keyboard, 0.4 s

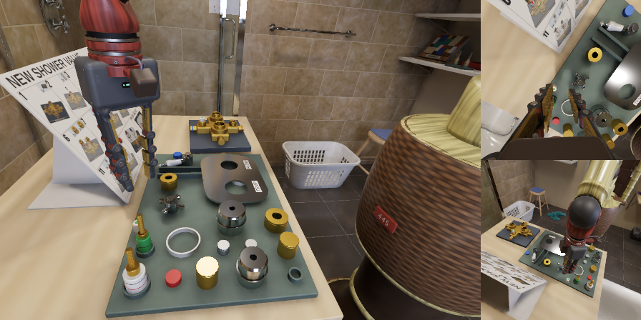R -157 237 343, 0 100 1, 72 -1 70, 30. Camera 372, 4 51 86, 100 -8 0

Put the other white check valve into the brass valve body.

> a4 f45 s22 e2
